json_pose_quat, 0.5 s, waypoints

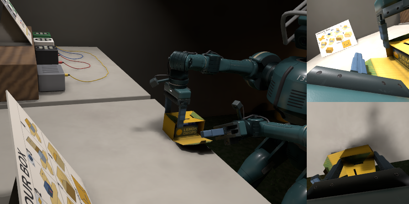R 598 -40 66, 0 0 -100, 0 -100 0, 88. L 559 105 72, 100 0 0, 0 -83 -56, 0. Base. Camera 1059 760 474, -40 -85 -36, -92 39 9
{"right": {"position": [0.598, -0.040, 0.066], "rotation": [0.000, -1.000, -0.001, 0.000], "gripper": 0.088}, "left": {"position": [0.559, 0.105, 0.072], "rotation": [0.206, -0.677, 0.206, -0.676], "gripper": 0.000}, "base": [0.000, 0.000, 0.000]}

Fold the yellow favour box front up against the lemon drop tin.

{"right": {"position": [0.598, -0.039, 0.067], "gripper": 0.086}, "left": {"position": [0.564, 0.124, 0.058], "rotation": [0.097, -0.702, 0.097, -0.699], "gripper": 0.002}}
